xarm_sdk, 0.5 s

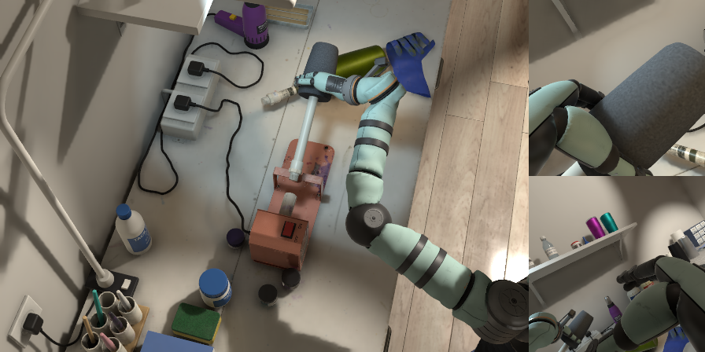R 496 -115 308, 33 94 -5, 91 -30 29, 81, tips 13 -10 103, 18 89 104, 3 89 105. L 805 256 196, 55 4 -84, -54 -75 -38, 70, tips 12 2 105, 18 -83 106, 3 -77 106. Camera -51 797 1566, 45 -20 -87, -50 -87 -5
right.set_servo_cartesian([496.3, -115.4, 307.9, 99.5, -73.0, 151.7])
right.set_gripper_position(850)
right.move_thumb(12.6, -10.2, 103.3)
right.move_index(17.8, 89.0, 104.3)
right.move_middle(3.4, 89.5, 105.3)
left.set_servo_cartesian([805.3, 255.6, 195.8, -155.4, -23.0, -45.7])
left.set_gripper_position(741)
left.move_thumb(11.6, 2.5, 105.1)
left.move_index(17.5, -83.4, 106.0)
left.move_middle(3.3, -77.4, 105.7)

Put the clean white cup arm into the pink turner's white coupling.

right.set_servo_cartesian([496.3, -115.4, 308.0, 99.3, -73.0, 151.9])
left.set_servo_cartesian([797.1, 260.7, 176.9, -155.3, -23.5, -46.3])
left.set_gripper_position(585)
left.move_thumb(14.0, -41.5, 102.1)
left.move_index(16.6, -54.6, 107.8)
left.move_middle(3.6, -61.3, 103.2)
